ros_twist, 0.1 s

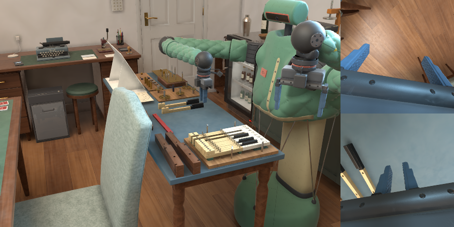R 534 -15 919, 0 0 -100, 0 100 0, 23. L 597 751 1166, 1 0 -100, -64 77 0, 110. Camera 1269 1499 1557, -31 -86 -39, -94 35 -2

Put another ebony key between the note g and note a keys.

right_twist: {linear: {x: -0.006, y: -0.237, z: -0.014}, angular: {x: 0.00, y: 0.00, z: 0.00}}
right_gripper: {position: 0.023}
left_twist: {linear: {x: 0.002, y: -0.001, z: 0.000}, angular: {x: 0.00, y: 0.00, z: 0.00}}
left_gripper: {position: 0.110}
